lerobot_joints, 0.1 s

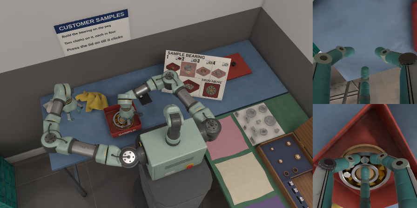R joints 92 -7 -101 90 -117 95 138, 403 132 48, 1 0 -100, -35 94 -1, 21, tips 0 -19 145, 16 10 145, -16 10 145. L joints 110 64 -105 91 -119 114 -94, 485 438 165, 0 0 -100, 12 -99 0, 45, tips 0 30 147, 27 -15 146, -26 -15 147. Torso joints 306. Base. Camera -448 269 1560, 50 -19 -84, -35 -94 1
{"right_j1.pos": 92.2, "right_j2.pos": -6.8, "right_j3.pos": -100.8, "right_j4.pos": 90.5, "right_j5.pos": -116.9, "right_j6.pos": 94.6, "right_j7.pos": 138.0, "right_grip.pos": 15, "right_thumb_x.pos": 0.0, "right_thumb_y.pos": -18.5, "right_thumb_z.pos": 144.8, "right_index_x.pos": 15.9, "right_index_y.pos": 9.7, "right_index_z.pos": 144.8, "right_middle_x.pos": -16.1, "right_middle_y.pos": 9.9, "right_middle_z.pos": 144.8, "left_j1.pos": 109.8, "left_j2.pos": 63.9, "left_j3.pos": -104.7, "left_j4.pos": 91.4, "left_j5.pos": -119.2, "left_j6.pos": 113.7, "left_j7.pos": -94.0, "left_grip.pos": 31, "left_thumb_x.pos": 0.0, "left_thumb_y.pos": 30.2, "left_thumb_z.pos": 146.9, "left_index_x.pos": 26.6, "left_index_y.pos": -15.4, "left_index_z.pos": 146.5, "left_middle_x.pos": -26.2, "left_middle_y.pos": -14.6, "left_middle_z.pos": 146.7, "t1.pos": 305.9, "forward.pos": 0.0, "left.pos": 0.0, "turn_left.pos": 0.0}

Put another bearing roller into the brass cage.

{"right_j1.pos": 92.3, "right_j2.pos": -6.8, "right_j3.pos": -100.8, "right_j4.pos": 90.5, "right_j5.pos": -116.9, "right_j6.pos": 94.7, "right_j7.pos": 138.0, "right_grip.pos": 19, "right_thumb_x.pos": 0.0, "right_thumb_y.pos": -22.0, "right_thumb_z.pos": 146.8, "right_index_x.pos": 19.3, "right_index_y.pos": 10.9, "right_index_z.pos": 146.9, "right_middle_x.pos": -18.8, "right_middle_y.pos": 10.7, "right_middle_z.pos": 145.9, "left_j1.pos": 109.8, "left_j2.pos": 63.9, "left_j3.pos": -104.7, "left_j4.pos": 91.4, "left_j5.pos": -119.2, "left_j6.pos": 113.7, "left_j7.pos": -94.0, "left_grip.pos": 31, "left_thumb_x.pos": 0.0, "left_thumb_y.pos": 30.2, "left_thumb_z.pos": 147.0, "left_index_x.pos": 26.4, "left_index_y.pos": -15.5, "left_index_z.pos": 146.5, "left_middle_x.pos": -26.6, "left_middle_y.pos": -14.7, "left_middle_z.pos": 146.8, "t1.pos": 305.9, "forward.pos": 0.0, "left.pos": 0.0, "turn_left.pos": 0.0}
